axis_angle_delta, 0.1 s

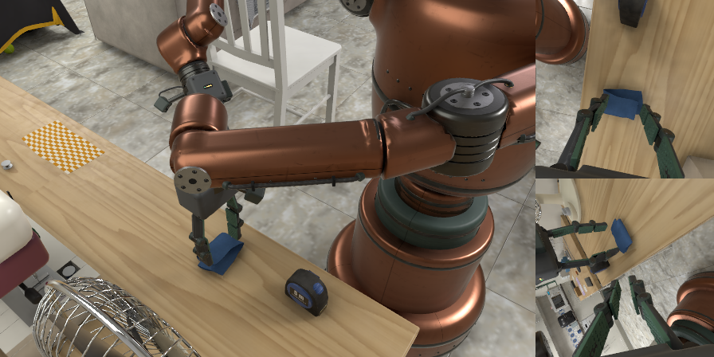R 499 -276 856, 30 72 -62, -24 -57 -78, 19. L 626 -207 803, -2 1 -100, 100 -5 -3, 62. Camera 971 173 1466, -56 -43 -71, -61 80 -1

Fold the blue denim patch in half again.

right position: 0.0 0.0 0.0
left position: 0.2 -0.3 -0.6; rotation: -0.03 0.06 -1.00 7.5; gripper: 6.2
